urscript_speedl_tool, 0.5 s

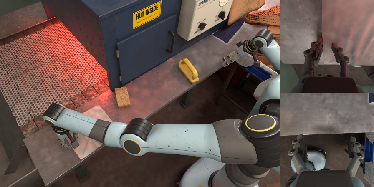R 485 871 873, -28 89 37, 79 -1 61, 104. L -305 918 409, 0 100 0, 79 0 61, 25. Camera 934, 0 81 59, 100 0 0

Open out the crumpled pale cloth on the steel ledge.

speedl(in_tool([0.000, 0.000, 0.000, 0.00, 0.00, 0.00]), a=5) # right
rq_move(0) # right
speedl(in_tool([0.000, -0.002, 0.006, 0.00, 0.00, -0.02]), a=5) # left
rq_move(203) # left
